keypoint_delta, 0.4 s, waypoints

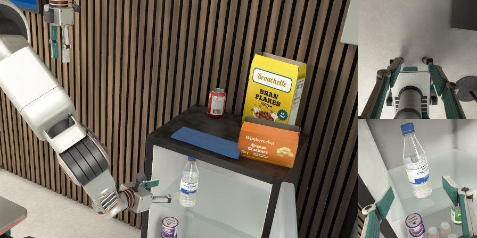R 22 804 1197, 66 22 72, 74 0 -68, 92. L -405 420 1453, 0 100 0, 74 0 -67, 60. Camera 1482, 4 40 91, 100 -9 0

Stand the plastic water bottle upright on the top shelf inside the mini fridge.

done
